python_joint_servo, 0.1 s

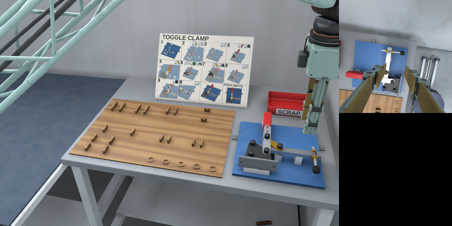R joints 84 52 65 0 63 38, 131 -974 204, 0 0 -100, -85 53 0, 60. Torso joints 154. Base. Camera -472 -406 744, 81 -20 -55, -28 -96 -6
arm.servo_j([1.469, 0.911, 1.139, 0.003, 1.092, 0.658])
arm.gripper.move(0.060)
torso.move(0.154)
base.move(0.000, 0.000, 0.000)

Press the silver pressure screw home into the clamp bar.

finish()
